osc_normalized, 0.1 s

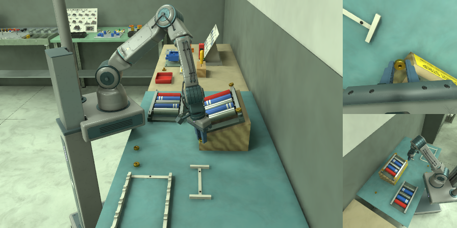R 303 -408 939, 20 1 -98, -7 100 0, 25. Base. Camera -360 -1313 1637, 44 77 -46, 86 -51 -3

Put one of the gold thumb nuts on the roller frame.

[0.003, 0.005, 0.129, 0.000, 0.000, 0.000, 0.73, 0.000, 0.000, 0.000]
